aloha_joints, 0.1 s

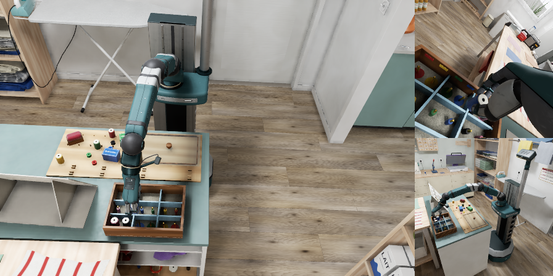R joints 3 54 50 40 0, 820 -24 121, -1 0 -100, 100 -5 -1, 21, tips 15 29 124, 22 64 125, 4 65 125. Torso joints 588. Base. Camera 1401 212 1133, -68 0 -73, -5 100 6
[0.051, 0.941, 0.875, 0.692, -0.003, 0.22, 0.015, 0.029, 0.124, 0.022, 0.064, 0.125, 0.004, 0.065, 0.125, 0.588, 0.000, 0.000, 0.000]

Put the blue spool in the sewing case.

[0.032, 1.032, 0.746, 0.715, 0.003, 0.06, 0.016, 0.039, 0.122, 0.021, 0.058, 0.124, 0.004, 0.062, 0.124, 0.588, 0.000, 0.000, -0.001]
